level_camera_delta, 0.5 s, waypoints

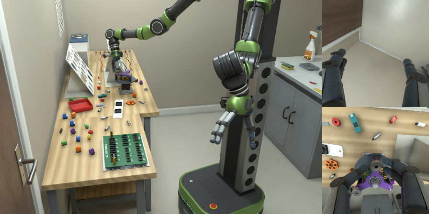R -293 702 2005, -2 100 7, -33 -7 94, 34, tips 0 -26 145, 12 25 147, -12 25 147. L 231 514 828, -15 88 -46, 87 33 35, 126, tips 0 75 145, 12 -74 147, -12 -74 147. Base. Camera 1654, 0 43 90, 100 -1 0

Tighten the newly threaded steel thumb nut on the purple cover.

R501499501500403500501t500500500i500500500m500499500 L500500500500500500500 B500500500
